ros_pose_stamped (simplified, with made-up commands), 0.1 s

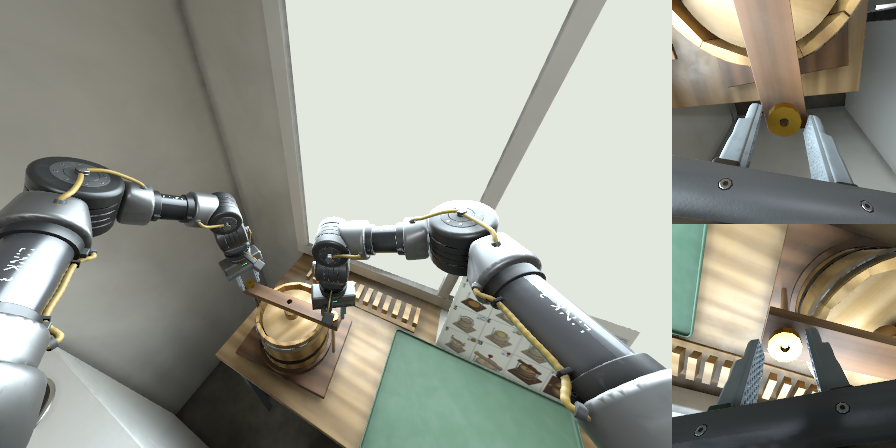R 477 47 258, 0 0 -100, -19 98 0, 40. L 564 332 260, 0 0 -100, -76 65 0, 40. Base. Camera 136 8 862, 78 7 -62, 9 -100 0
right_pose: {position: {x: 0.4773, y: 0.0474, z: 0.2584}, orientation: {x: -0.098, y: 0.995, z: 0.001, w: 0.001}}
right_gripper: {position: 0.0397}
left_pose: {position: {x: 0.5643, y: 0.3319, z: 0.2602}, orientation: {x: 0.416, y: -0.909, z: 0.000, w: 0.000}}
left_gripper: {position: 0.0403}
base: {forward: 0.0000, left: 0.0000, turn_left: 0.000}

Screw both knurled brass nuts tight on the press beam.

right_pose: {position: {x: 0.4776, y: 0.0476, z: 0.2582}, orientation: {x: -0.115, y: 0.993, z: 0.001, w: 0.001}}
left_pose: {position: {x: 0.5635, y: 0.3320, z: 0.2599}, orientation: {x: 0.432, y: -0.902, z: 0.000, w: 0.000}}
base: {forward: 0.0000, left: 0.0000, turn_left: 0.001}
